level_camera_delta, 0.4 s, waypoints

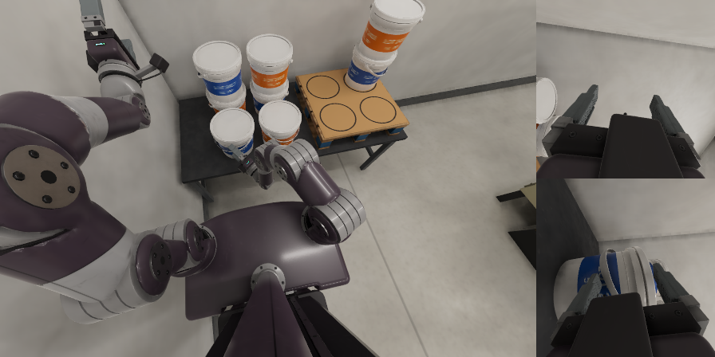R -172 761 481, -73 -14 67, 1 -98 -19, 94. L -346 222 469, -28 -25 93, 14 -97 -22, 94. Base. Camera 897, 0 92 40, 100 0 0

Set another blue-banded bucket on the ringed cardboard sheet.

R451425510458499507500 L500500500 B500500500
